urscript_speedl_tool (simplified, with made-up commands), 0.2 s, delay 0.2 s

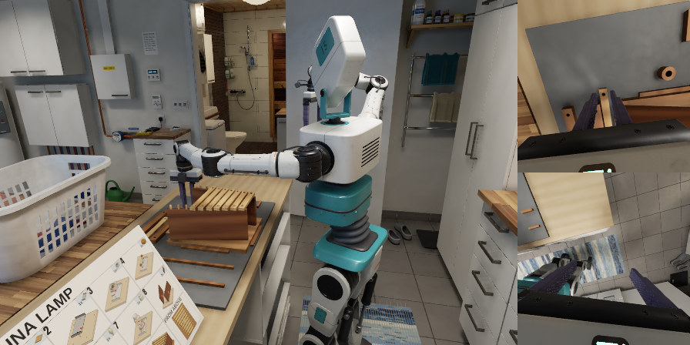R 261 325 1635, 0 100 0, 60 0 80, 128. L -323 597 1313, 0 100 0, 97 0 -24, 32. Base. Camera 647, -1 33 94, 100 3 0

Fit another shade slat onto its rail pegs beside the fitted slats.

right: speedl(in_tool([0.000, 0.000, 0.000, 0.00, 0.00, 0.00]), a=5)
right: rq_move(0)
left: speedl(in_tool([-0.004, -0.002, 0.051, 0.00, 0.00, 0.00]), a=5)
left: rq_move(192)
set_base([0.000, 0.000, 0.00])
